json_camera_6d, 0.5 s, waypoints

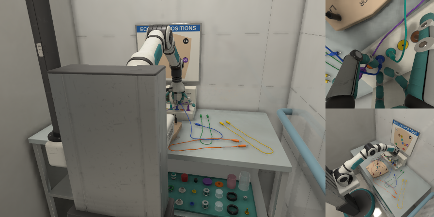R 91 -25 1432, 3 94 35, 24 -35 91, 20, tips 0 -18 133, 112 -36 129, 11 14 133, -11 15 133, -110 -36 132. Base. Camera 570, -3 -94 -35
{"arm": {"position": [0.091, -0.025, 1.432], "rotation": [-0.971, -0.054, 0.231, 0.235, -0.347, 0.908], "gripper": 0.020, "thumb": [0.000, -0.018, 0.133], "index": [0.112, -0.036, 0.129], "middle": [0.011, 0.014, 0.133], "ring": [-0.011, 0.015, 0.133], "little": [-0.110, -0.036, 0.132]}, "base": [0.000, 0.000, 0.000]}

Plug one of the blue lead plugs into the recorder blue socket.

{"arm": {"position": [0.091, -0.025, 1.432], "rotation": [-0.971, -0.054, 0.231, 0.235, -0.347, 0.908], "gripper": 0.006, "thumb": [0.000, -0.011, 0.133], "index": [0.112, -0.036, 0.130], "middle": [0.006, 0.007, 0.133], "ring": [-0.006, 0.008, 0.133], "little": [-0.113, -0.037, 0.128]}, "base": [0.000, 0.000, 0.000]}
